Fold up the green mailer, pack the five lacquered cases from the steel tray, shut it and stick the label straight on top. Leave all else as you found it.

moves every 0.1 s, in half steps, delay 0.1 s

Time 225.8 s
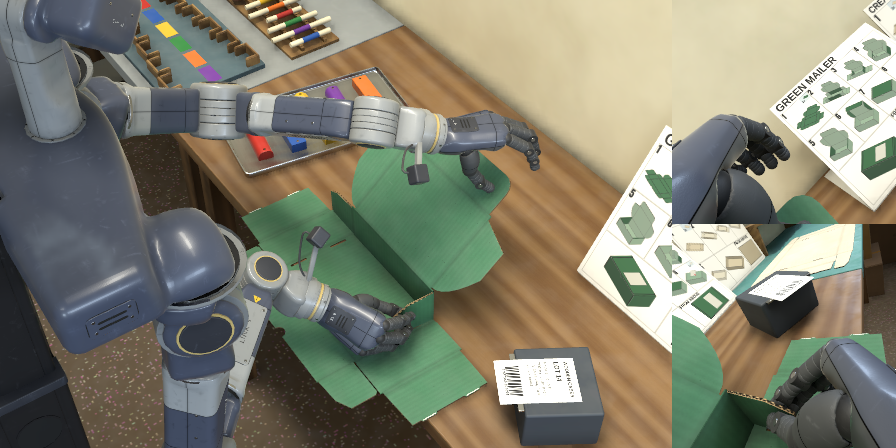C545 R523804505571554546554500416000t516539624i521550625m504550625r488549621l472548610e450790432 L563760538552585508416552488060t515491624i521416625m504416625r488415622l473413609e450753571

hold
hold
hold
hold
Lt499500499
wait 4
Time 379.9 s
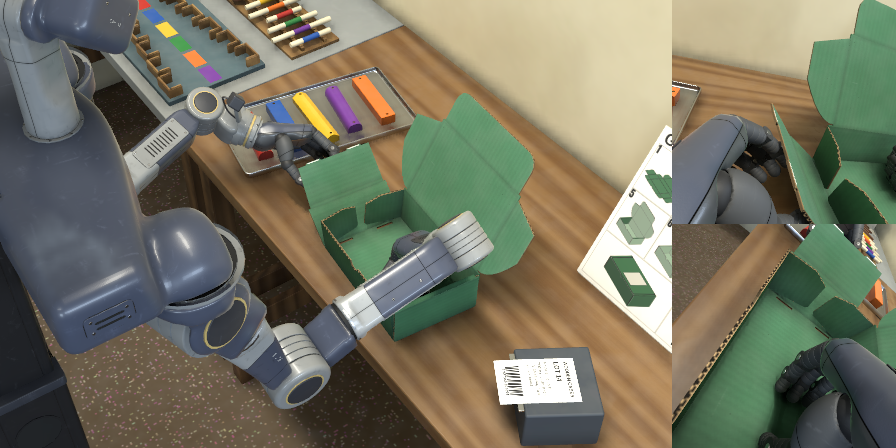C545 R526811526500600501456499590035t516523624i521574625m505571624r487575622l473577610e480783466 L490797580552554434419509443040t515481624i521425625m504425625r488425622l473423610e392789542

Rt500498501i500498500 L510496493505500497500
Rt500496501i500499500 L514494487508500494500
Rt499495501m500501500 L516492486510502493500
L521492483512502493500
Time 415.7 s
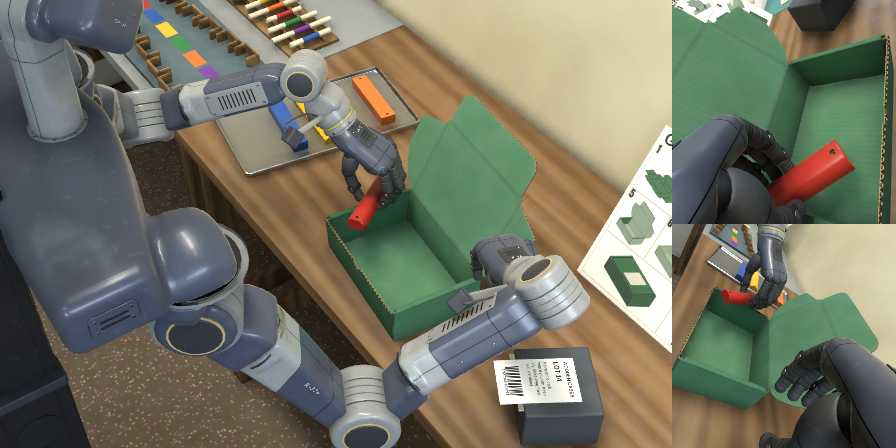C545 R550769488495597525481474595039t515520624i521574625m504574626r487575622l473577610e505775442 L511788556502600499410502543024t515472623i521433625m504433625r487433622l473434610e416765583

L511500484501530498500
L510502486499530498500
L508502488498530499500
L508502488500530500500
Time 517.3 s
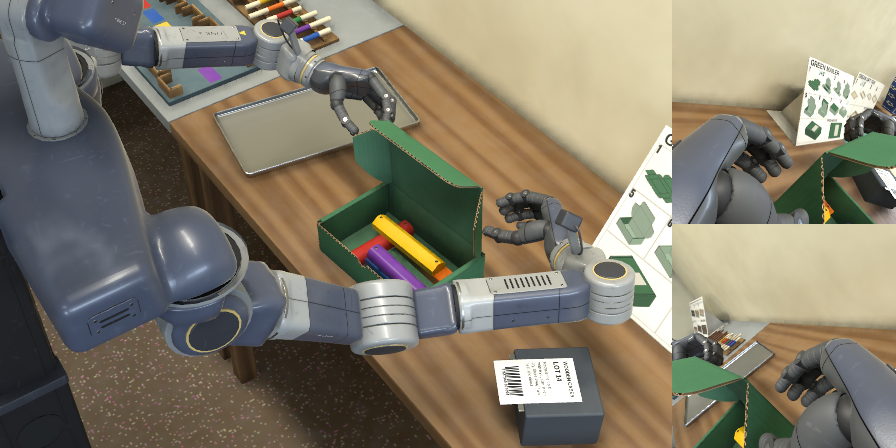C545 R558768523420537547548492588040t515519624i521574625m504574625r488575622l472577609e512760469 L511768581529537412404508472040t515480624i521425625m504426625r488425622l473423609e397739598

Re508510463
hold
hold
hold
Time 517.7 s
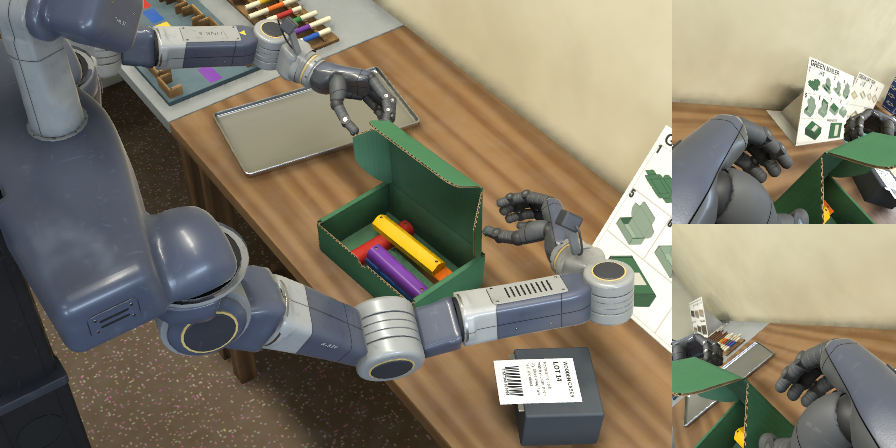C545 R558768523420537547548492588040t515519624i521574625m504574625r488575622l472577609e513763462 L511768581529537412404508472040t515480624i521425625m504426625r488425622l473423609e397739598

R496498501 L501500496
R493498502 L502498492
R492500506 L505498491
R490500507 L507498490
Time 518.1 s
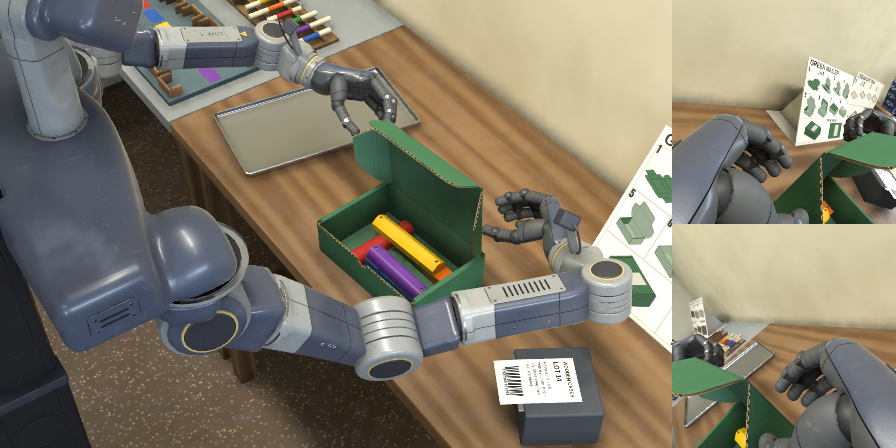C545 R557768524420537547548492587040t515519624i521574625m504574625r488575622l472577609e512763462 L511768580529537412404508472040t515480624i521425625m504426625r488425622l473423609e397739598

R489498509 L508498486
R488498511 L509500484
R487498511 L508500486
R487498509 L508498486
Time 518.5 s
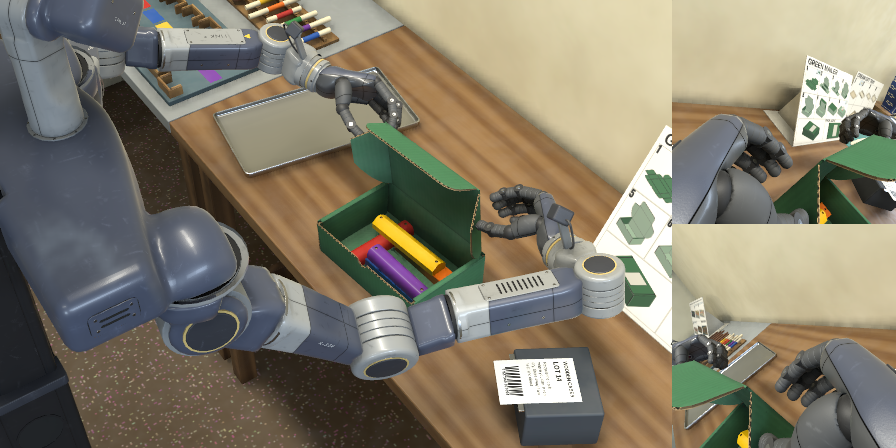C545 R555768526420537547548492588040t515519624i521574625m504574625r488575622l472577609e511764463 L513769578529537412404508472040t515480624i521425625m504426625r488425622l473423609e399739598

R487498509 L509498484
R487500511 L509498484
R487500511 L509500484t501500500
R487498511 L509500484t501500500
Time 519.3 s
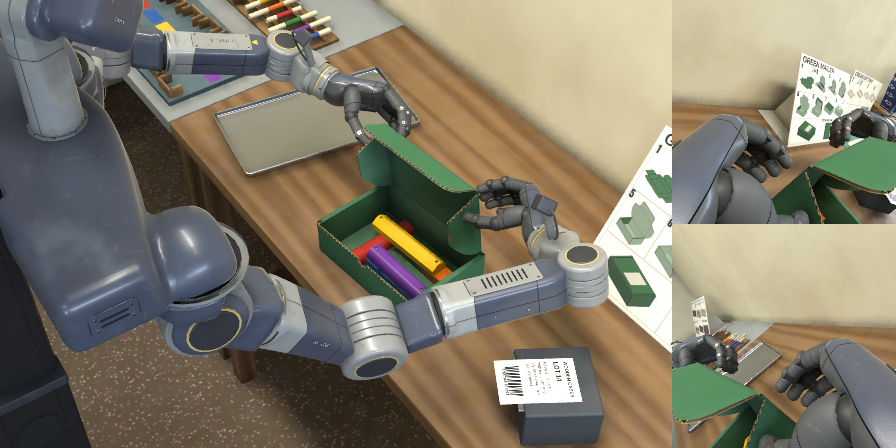C545 R551769531420537547548492588041t514518624i521574625m504574625r488575622l472577609e507767465 L517769572529537412404508472041t514482624i521425625m504426625r488425622l473423609e401740598

L502498492
Rt502502500 Lt502498500
R496500499
hold
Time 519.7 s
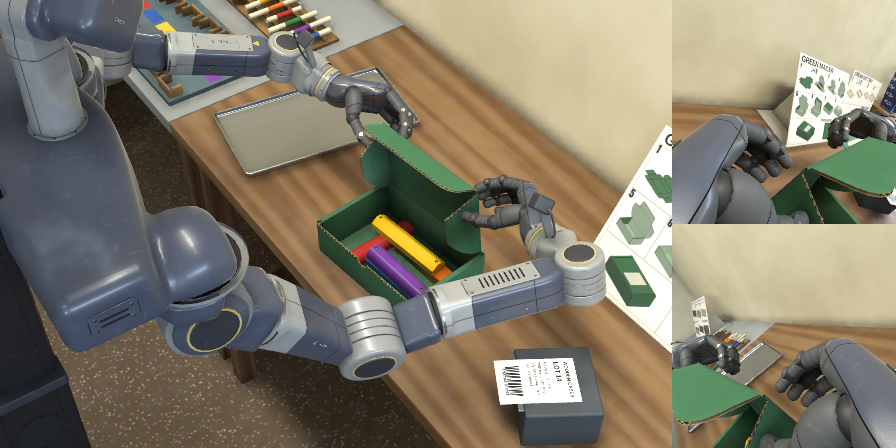C545 R550768531420537547548492588040t514519624i521574625m504574625r488575622l472577609e507768466 L517769571529537412404508472041t514482624i521425625m504426625r488425622l473423609e402740598

hold
Rt503502500
Lt503497500
R495500496501500496500 L498500493502500499500
R490500491502502492500 L494500490505502495500
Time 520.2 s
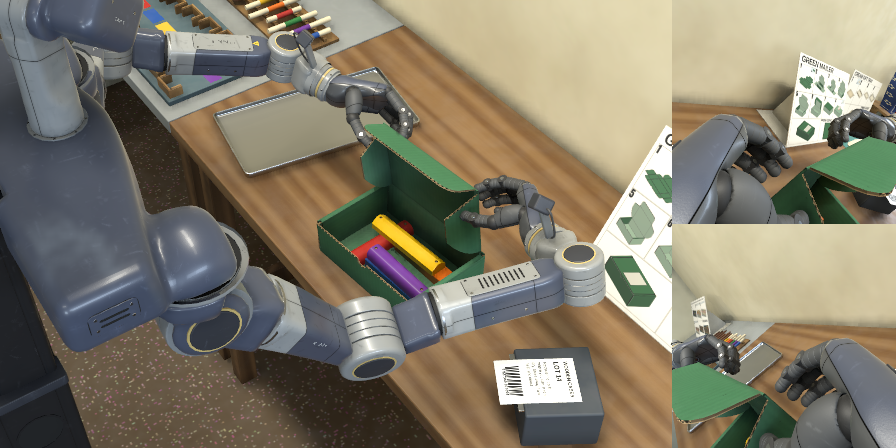C545 R550768531420537547548492588040t515519624i521574625m504574625r488575622l472577609e506768466 L517769571529537412404508472041t514481624i521425625m504426625r488425622l473423609e402740598

R487500488505502489500 L489500488508500492500
R485500487508500486500 L487500486510500488500
R481502486509500482500t502500500 L485502485512500489500
R481504486509502482500 L484504483514500487500
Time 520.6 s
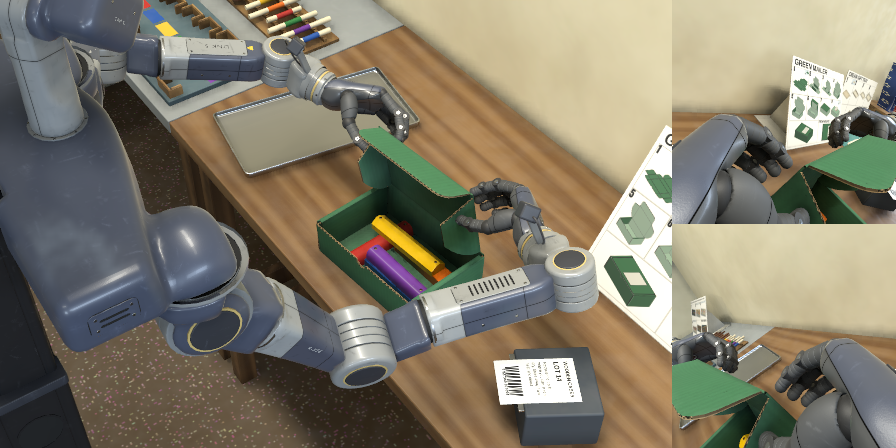C545 R548769529424543549547484587039t516520624i521574625m504574625r488575622l472577609e503771465 L515769569531540414405517474039t516480624i521425625m504426625r488425622l473423609e399742598

R481504486509502482500 L482504484514498487500
R481504486509502482500t501499501 L482504484512498487500
R481506486509502482500 L483506485513500485500t501499500
R483506487509502482500t500499500 L486506484515500485500
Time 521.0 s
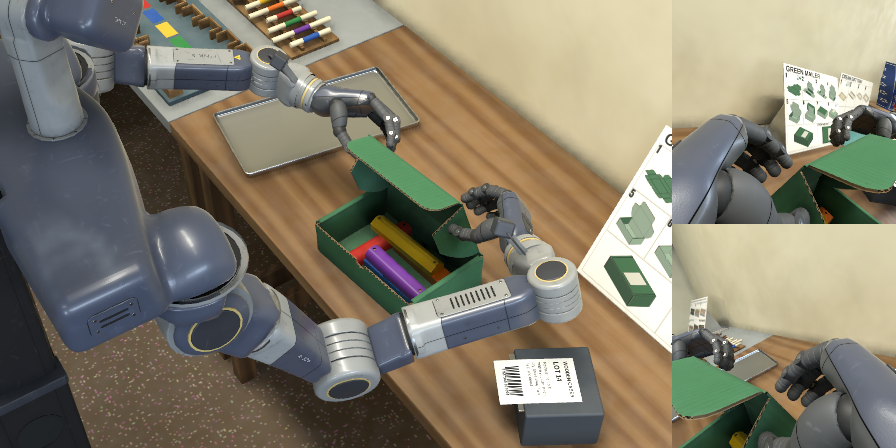C545 R544770527431550553545472585040t516520625i521574625m504574625r488575622l472577609e498775463 L512771567536545418407529475039t516480624i521425625m504426625r488425622l473423609e393746596

R483506487510502480500 L488506484514500487500
R483508487510502480500 L487508486512498487500t500500501
R485510487509502482500 L487510486512498487500
R485510487509502482500 L487510486514500487500
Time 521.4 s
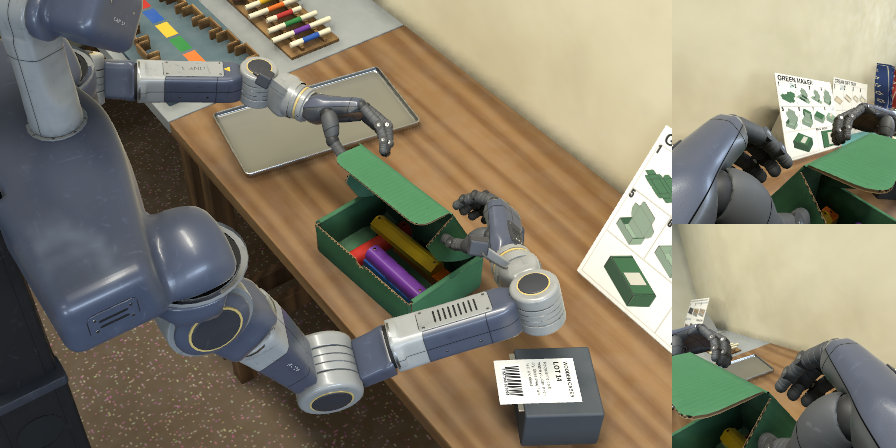C545 R542772524440555558541460582040t516519624i521574625m504574625r488575622l472577609e493779461 L509772565542549423411541478040t516480625i521425625m504426625r488425622l473423609e389751592

R484508489509502482500t500500501 L487510486514500487500
R486510490509502482500 L487510486513498485500t500500499
R487510488509502482500 L487512488513498485500t500500499
R487512488509504482500t500501500 L489512488514500487500
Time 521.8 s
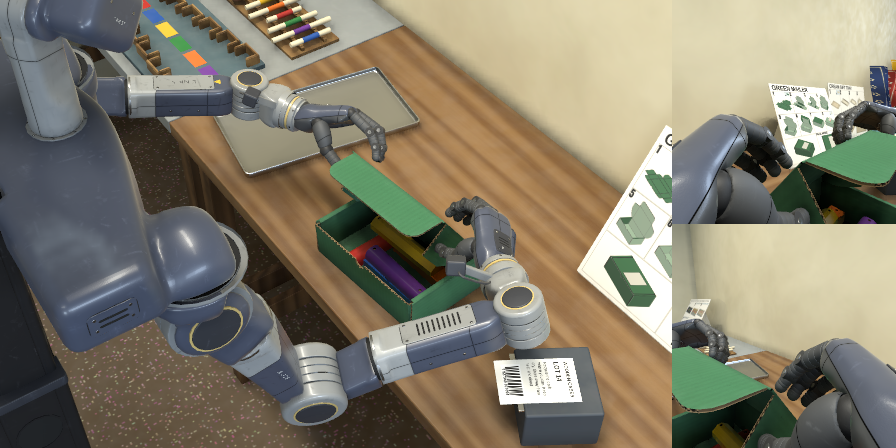C545 R539775522449559562536449578041t515519625i521574625m504574625r488575622l472577609e487783458 L507775562548552429416552482039t515480625i521425625m504426625r488425622l473423609e385757588

R486512490511504482500 L489512488514500487500
R486512490511504482500 L487512486512500487500t500501500
R486512490509504482500 L489514488512498487500
R486514490509504482500 L489514488513498485500
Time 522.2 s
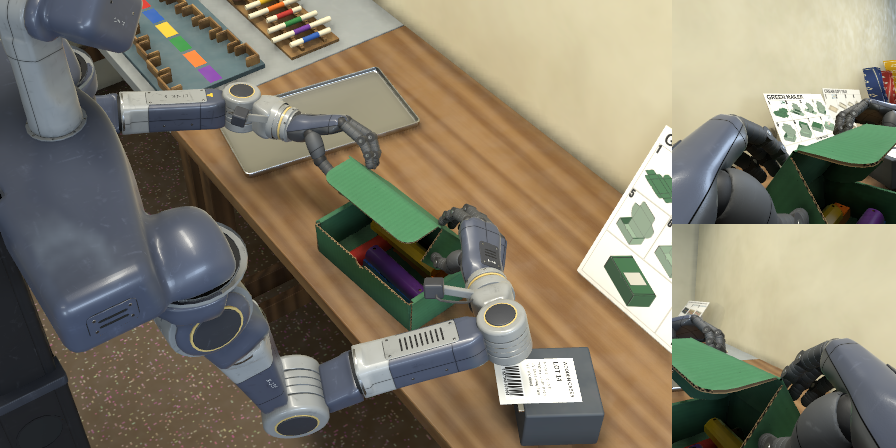C545 R537777520460561568531439573040t515519625i521574625m504574625r488575622l472577609e481786455 L504778561553553434422561487040t515480624i521425625m504426625r488425622l473423609e382763582

R486514490511502482500t500501499 L491514489513500485500e493534465
R488514490511504482500 L491514489512500487500i501501500e497532466
R490514493509504484500 L493514490512498489500
R490512493508502486500 L492512492512498489500i500502500
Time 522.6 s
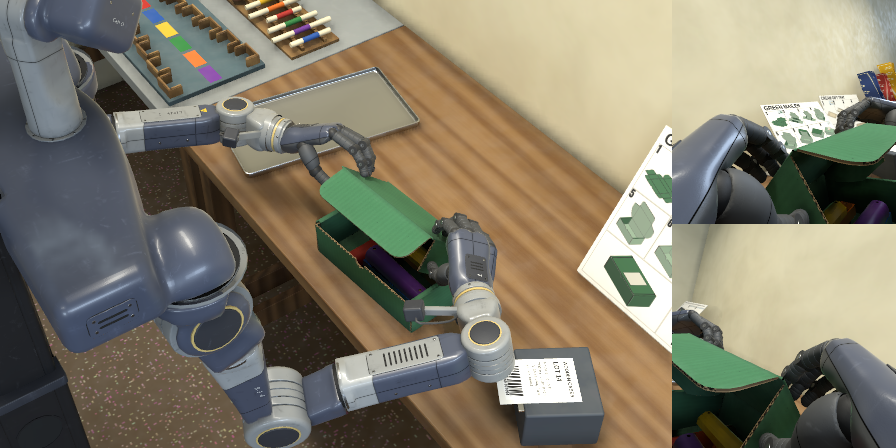C545 R535780519470561574524430567040t515519624i521575625m504574625r488575622l472577609e475788452 L502781559559553440429570492040t515481624i521425625m504426625r488425622l473423609e380770575

R493510494508502488500t500501500 L494510492509500490500i500502500
R495508496507502491500i500499500 L495508495506500493500
R497504497
hold
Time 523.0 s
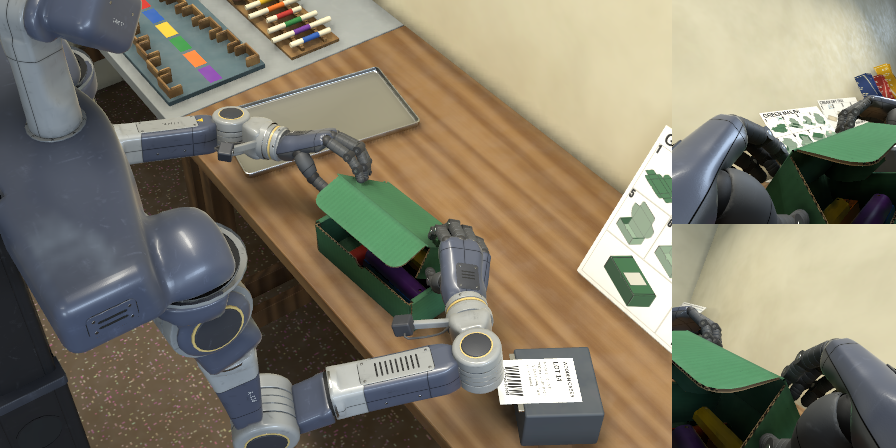C545 R534782518476560577518425564041t515519624i521575625m504574625r488575622l472577609e471789450 L501783558563553443434575496041t515481624i521425625m504426625r488425622l473423609e379773570

Lt500500501
hold
L501500498502500501500i499502500
R499500498497498497500 L499500498504502501500t500499500
R501500498496496493500 L499500498507504504500
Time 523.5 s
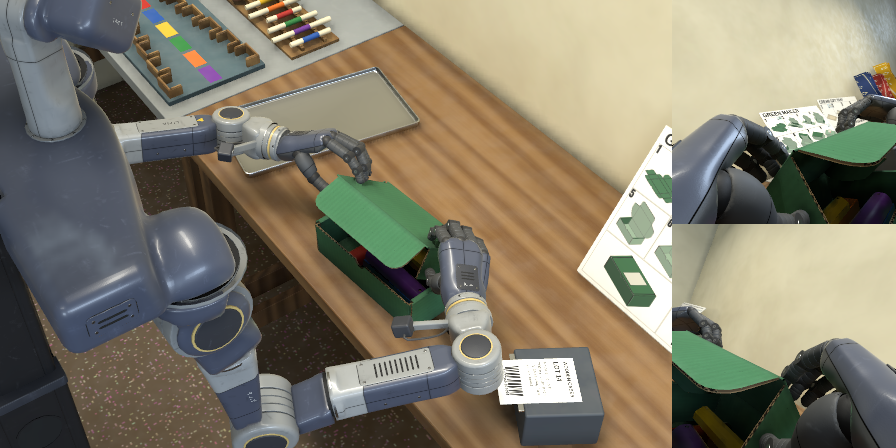C545 R534783518476560577518425564040t515519624i521575625m504574625r488575622l472577609e471789450 L501783558563553443434575497041t515481625i521425626m504426625r488425622l473423609e379773570

R501500498493492490500 L499500498511508505500
R501500498491488487500i500498500 L499500498513510506500i500503500
R501498496491488487500t500502500 L498500499515510506500
R499498496491488487500t501502500 L497500497515510506500t501498499
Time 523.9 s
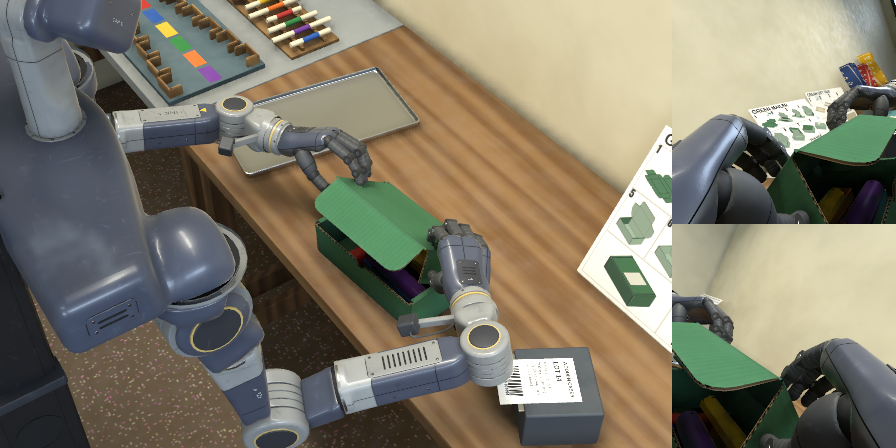C545 R534783517476566571508428569041t515519624i521575625m504574625r488575622l472577609e475788452 L501783558557560444431572507041t514482625i521425626m504426625r488425622l473423609e380770575

R499500496493492490500t501502501 L497500497513508506500i500503499
R501500498494494492500t500500501 L499500498509506505500
Rt500499500i499499500 Lt500501500
R499498498
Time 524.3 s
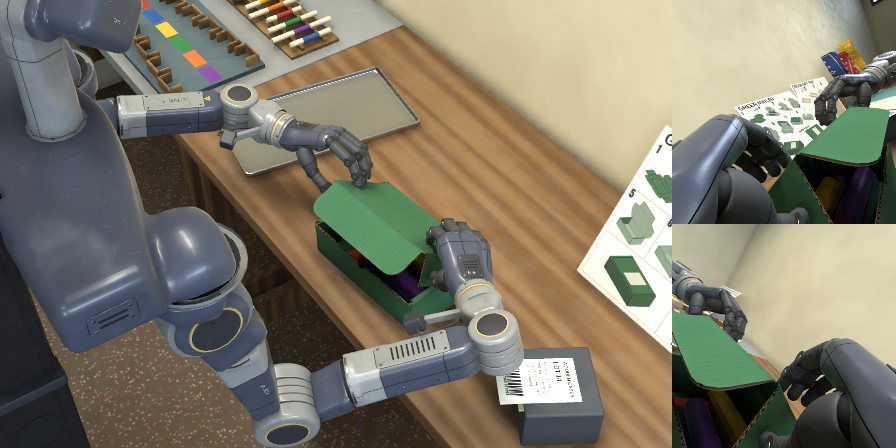C545 R534783517477571566499432573039t515520625i521574625m504574625r488575622l472577609e478787453 L501783558552567447429568517039t515480624i521425625m504426625r488425622l473423609e381765581

hold
hold
R501490490496504501500 Li501503500
R505478483491508502500t500499500i501500500
R506468479489514501500i501501500
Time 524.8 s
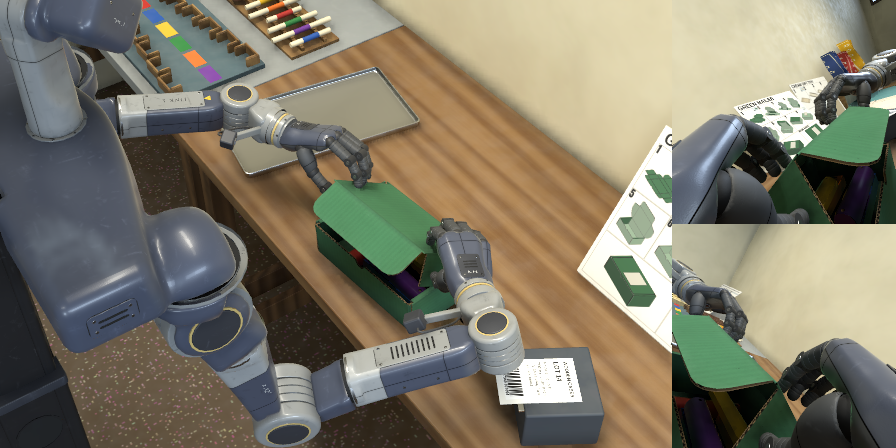C545 R534782516477572565500433574039t515520624i520573625m504574625r488575622l472577609e478787453 L501783558552567447429568517040t515481624i521425625m504426625r488425622l473423609e381764581

R504464478487518503500i501502500m500501500r500501500l500501500 L497498497
R497466487482520503500
R490470497481522503500t500499500i500502500
R484474504479524502500i500501500m500501500l500501500
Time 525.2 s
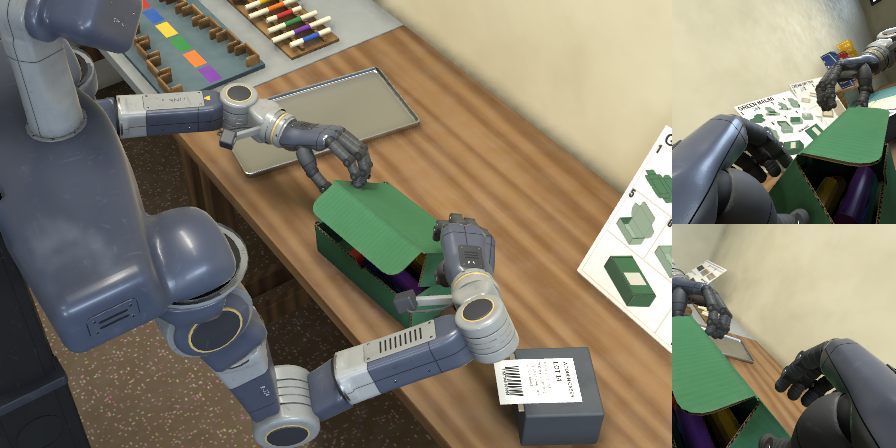C545 R536776512484579560511441580041t515519624i521575625m504575625r488576622l473578609e478787452 L500783558552567447429568517040t515481624i522426625m504426625r488425622l473423609e381764581

R483478508479524502500t500499500i500501500r500501500l500501500 Li499503499
R482478512481524503500t500499500
R481480515481524503500t500499500i500501500m500501500r500501500l500501500
R479484517481522503500t500499500 Li500502500
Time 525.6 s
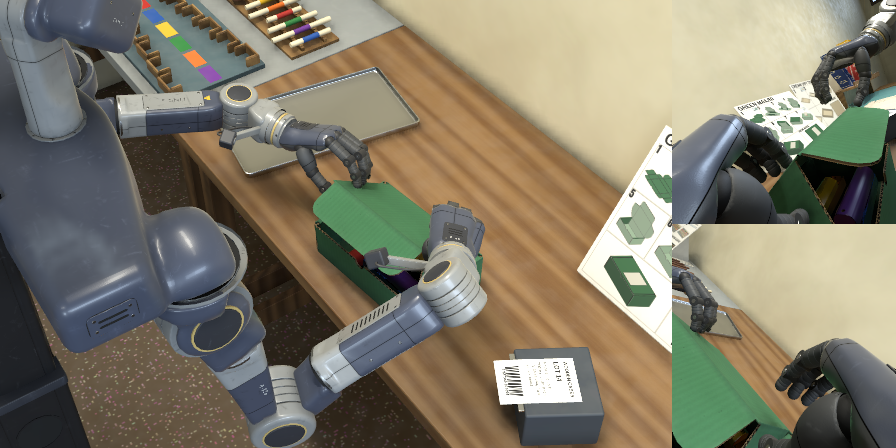C545 R533771514492587549527455585043t515518624i521576625m504576625r488576622l473579609e476788453 L500783558552567447429568517039t515481624i521426625m504426625r488425622l473423609e381764581

R478486519481522503500t500499500i500501500m500501500r500501500l500501500
R478490519481524503500t500499500
R478492521479524500500t500498500i500501500m500501500r500501500l500501500
R476494520479524502500t500499500r500501500
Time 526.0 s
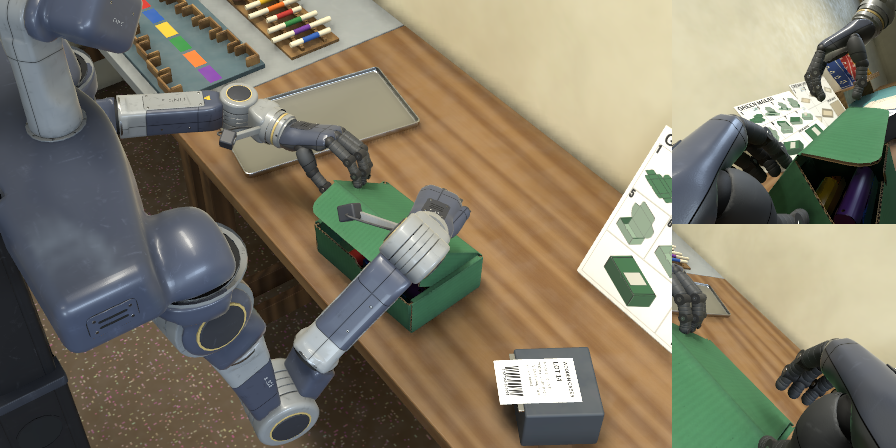C545 R529769517496593538541467585045t515517624i521577625m504577625r488577622l473579609e476787455 L500783558552567447429568517040t515481624i521426625m504426625r488425622l473423609e381764581

R473498522481524503500t500499500i500501500m500501500r500501500l500501500
R473502523481524503500r500501500
R472502527481524503500t500499500i500501500m500501500r500501500l500501500
R467506530479524502500
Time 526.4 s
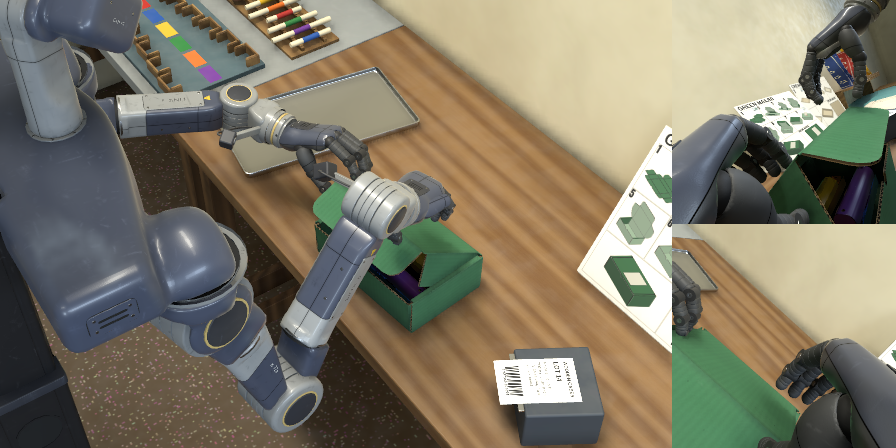C545 R523769522500598522559483579047t515516624i521578625m504578625r488578622l473580609e477786460 L500783558552567447429568517040t515481624i521426625m504426625r488425622l473423609e381764581

R466508532479522502500t500498500i500501500m500501500r500501500l500501500 Li500502500
R467508530483520501500r500501500
R470508527485518502500i500501500m500501500r500502500l500501500
R476508520487516501500r500501500
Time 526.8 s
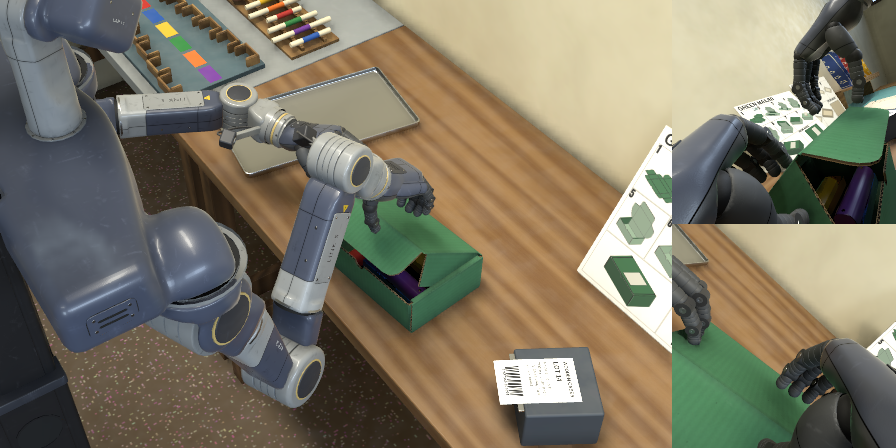C545 R517770529500600507572495569049t515514624i521579625m504579625r488579622l473581609e478783467 L500783558552567447429569517040t515481624i521426625m504426625r488425622l473423609e381764581

R484506514492510500500
R492504506496504501500
hold
hold
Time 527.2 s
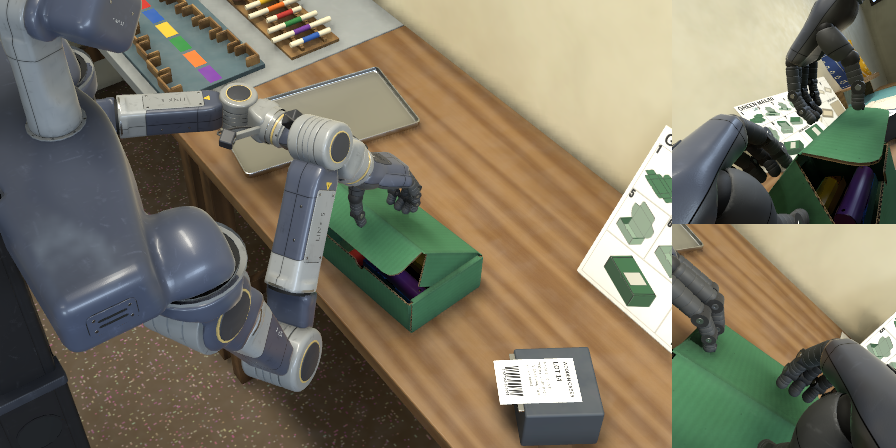C545 R513772533500600500578500563050t515514624i521579625m504579625r488580622l473582609e478781471 L500783558552567447429569517040t515481624i521426625m504426625r488425622l473423609e381764581

hold
hold
R497506497
R494514498502500499500
R494516498503500497500
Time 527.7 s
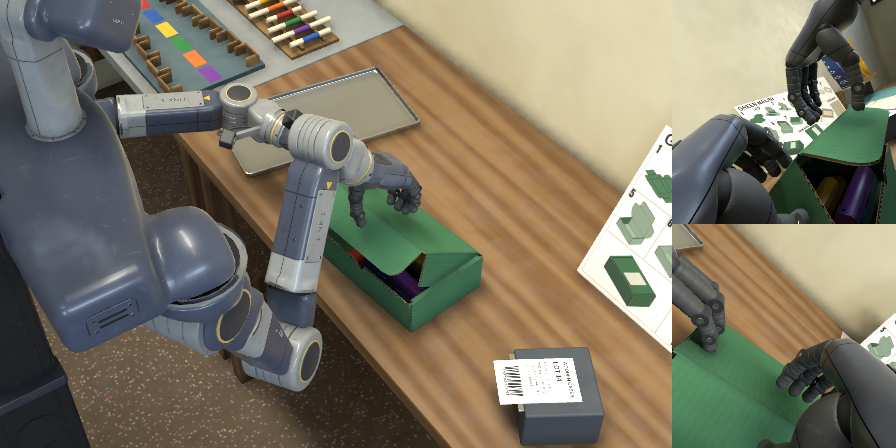C545 R513773533500600500578501563050t515514624i521579625m504580625r488580622l473582609e477782471 L500783558552567447429569517040t515481624i521426625m504426625r488425622l473423609e381764581

R494516498
R494516498503500497500
R494516498
hold
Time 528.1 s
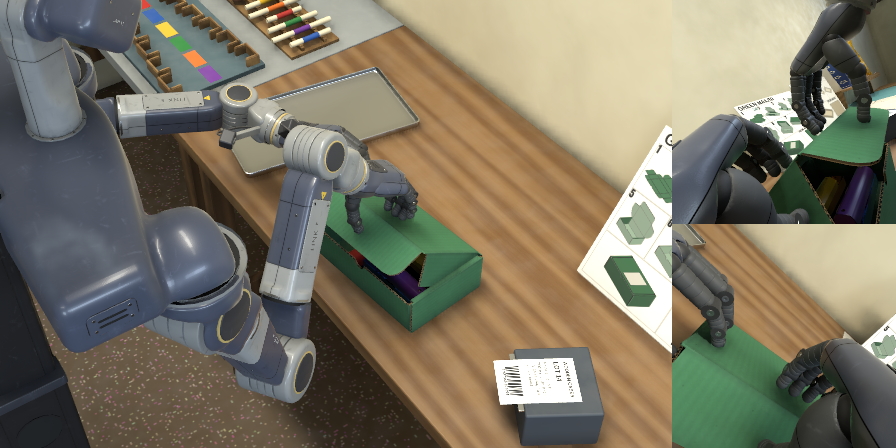C545 R512776533502600501578498563050t515514624i521579625m504580625r488580622l473582609e475784467 L500783558552567447429569517040t515481624i521426625m504426625r488425622l473423609e381764581

R499504498 L498498499502502501500
L493488509503504503500
L491478516505504505500
Rt501500500 L492472521508508508500i500499500
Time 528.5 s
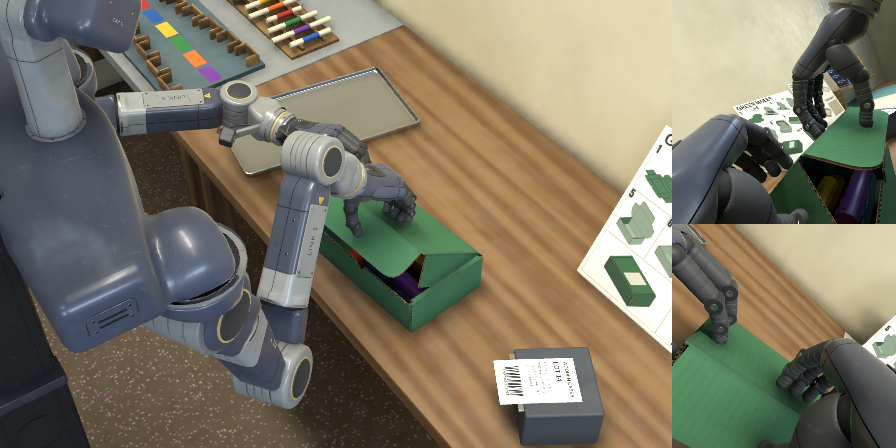C545 R511778533502600502578497563051t514514624i521579625m504580625r488580622l473582609e474784466 L500783559550568447429568519039t515481624i521427625m504426625r488425622l473423609e381763582

L499470525511510512500
L525476530513514514500i500498500
L548486534517516515500
L562492536518518518500
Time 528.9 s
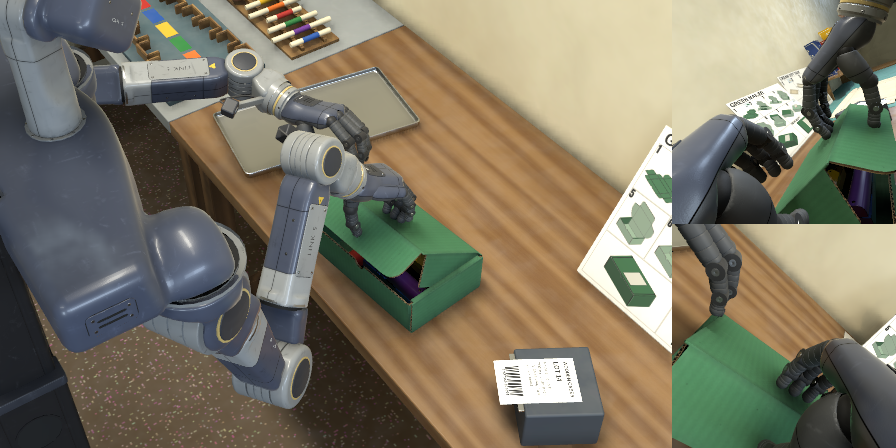C545 R511778533502600502578497563051t515514624i521579625m504580625r488580622l473582609e474784466 L499778565543574449426561527039t515481624i521427625m504426625r488425622l473423609e386752591

L569494536518516518500
L567498527518516516500
L563508514518516516500
L565522498517514515500
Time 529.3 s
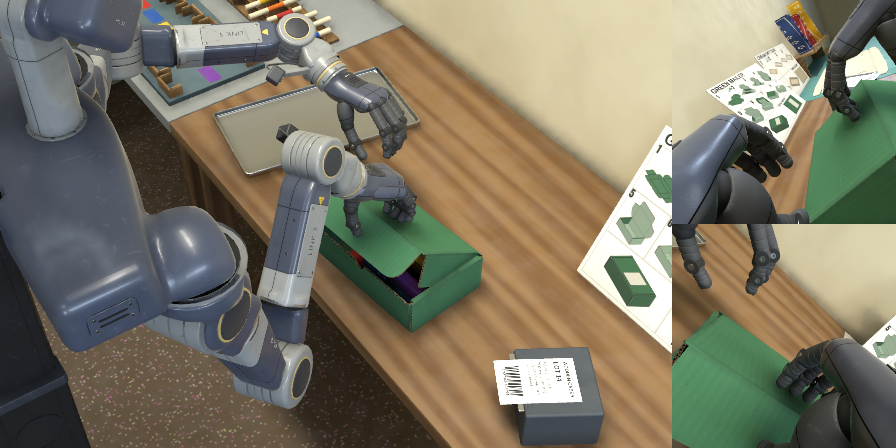C545 R511778533502600502578497563051t515513624i521579625m504580625r488580622l473582609e474784466 L514777573524586455424545546040t515481624i521426625m504426625r488425622l473423609e408739598

L568536486517514515500
L567542475518516516500
L560542465518516516500
L545542459515512513500
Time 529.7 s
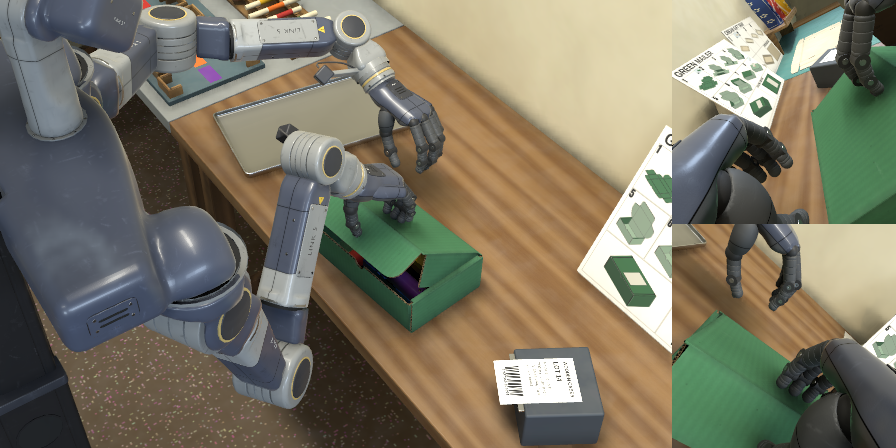C545 R511778533502600502578497563051t515513624i521579625m504580625r488580622l473582609e474785466 L528785572508593465426529560040t515481624i521426625m504426625r488425622l473423609e433733593

L532542459510508509500
L523540461507506506500
L520536464507504504500
Rt500501501 L514528471
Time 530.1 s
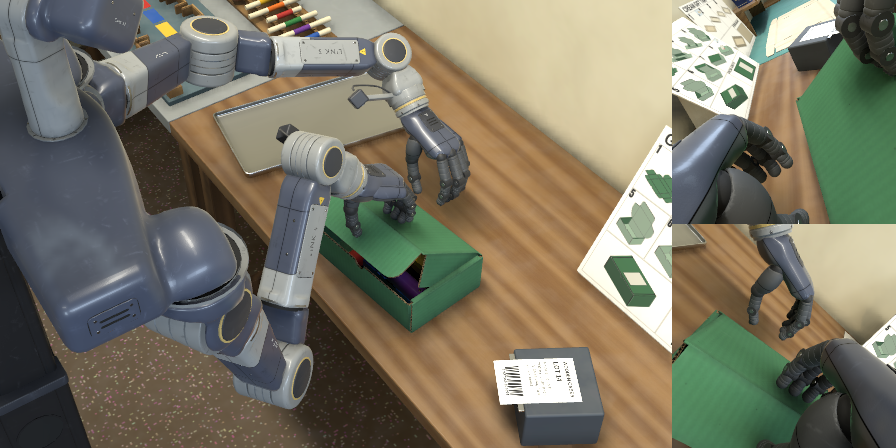C545 R511778533502600502578497563051t515513624i521579625m504580625r488580622l473582609e474785466 L536793564499596472429519567040t515481624i521426625m504426625r488425622l473423609e447734584

L509520476504502501500
Rm499500501 L504510487
hold
L498498499500500500500
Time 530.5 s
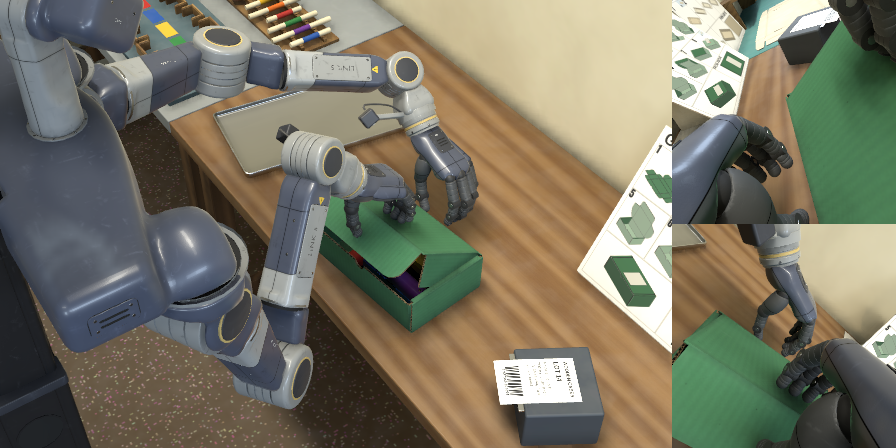C545 R511778533502600502578497563051t515514625i521579625m504580625r488580622l473582609e474785466 L539799559496597475430515570040t515481624i521426625m504426625r488425622l473423609e451735580

Rm500499500
Rt500500499 L499498498
Rm500499499
L495502495
Rm500499499 L491504493
Rm501499500 L490504493
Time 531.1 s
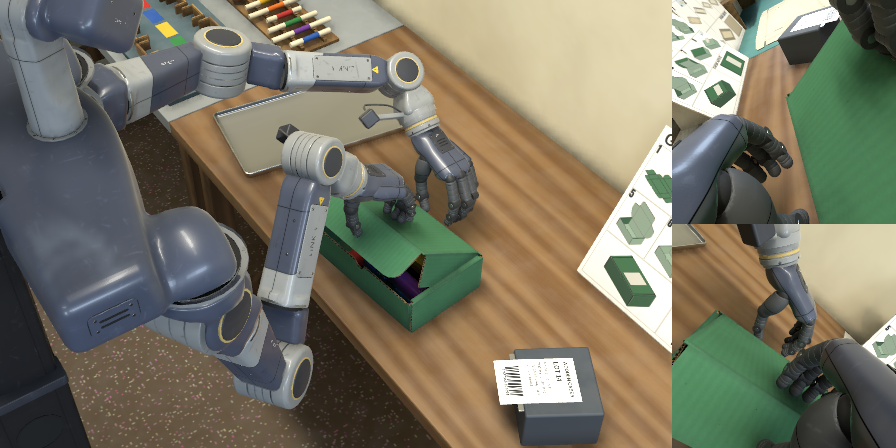C545 R511778533502600502578497563051t515514624i521579625m503580625r488580622l473582609e474785466 L539799559496597475430515570040t515481624i521426625m504426625r488425622l473423609e451736580

L490504493
R499500498503500497500m501499500 L490504493
R499502498506500493500 L490504493
R497506497509500490500m500499500 L493502494
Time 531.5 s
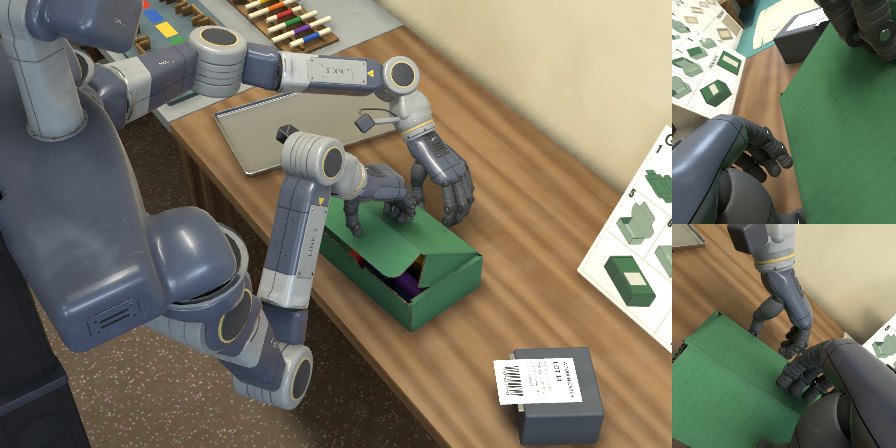C545 R511778533503600503578496563051t515514624i521579625m504580625r488580622l473582609e474785465 L537801558496597475430515570040t515481624i521426625m504426625r488425622l473423609e449736582

R497508497510500486500
R499510498512500487500
R499510498512500487500t499500500m500501500
R501510498512500487500
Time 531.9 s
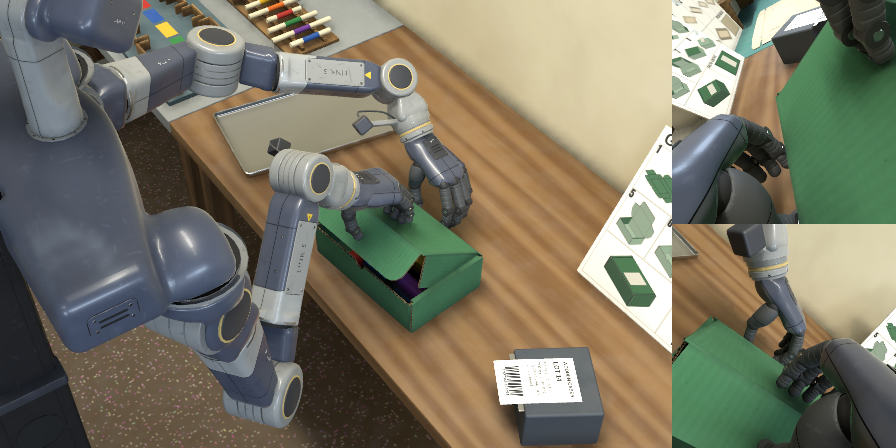C545 R512779533511599509577486562050t515514624i521579625m504579625r488580622l473582609e470788459 L536801557496597475430515570040t515481624i521426625m504426625r488425622l473423609e448736582

R500510500510500486500
R500512500510500486500
R500512500510500488500
R502512501509500490500
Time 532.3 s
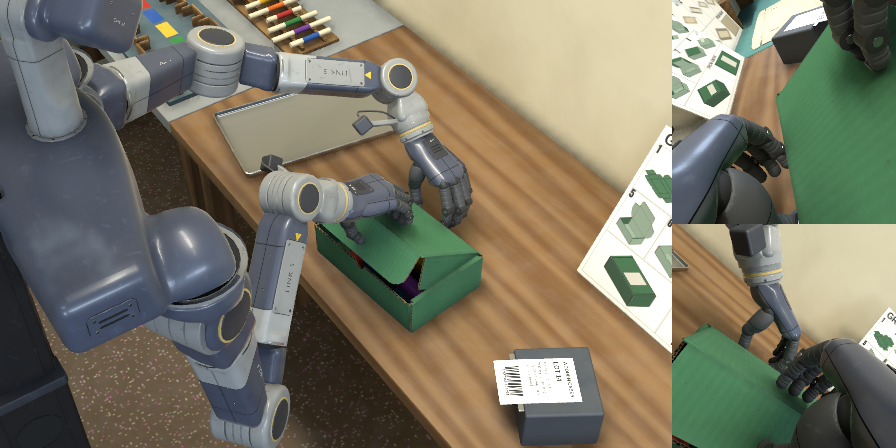C545 R512781533520597516575474561051t515513624i521579625m504580625r488580622l473582609e466790451 L536801557496597475430515570040t515481624i521426625m504426625r488425622l473423609e448737582

R502512501508500492500
R502512501507500491500t500501501
R502510501504500493500
R502508501504500495500
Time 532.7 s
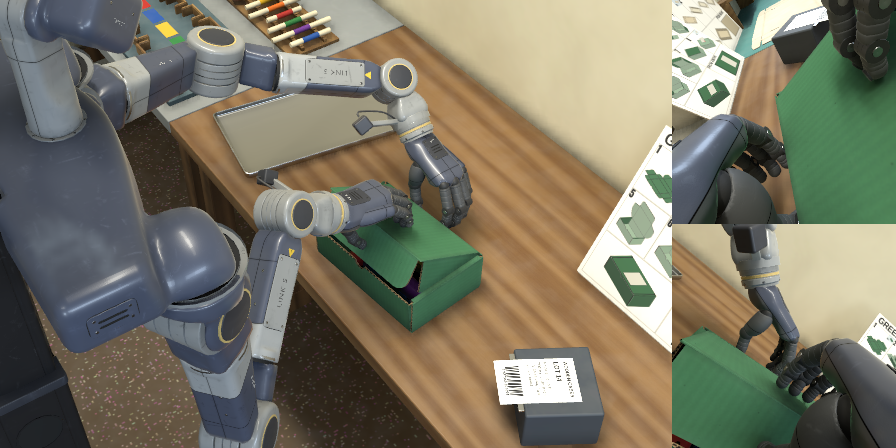C545 R513783534528593522573464559053t515512624i521579625m504580625r488580622l473582609e463791445 L536801557496597475430515570040t515481624i521426625m504426625r488425622l473423609e449737582

R500508500503500497500t500503500
Rt500504500
hold
R502502501
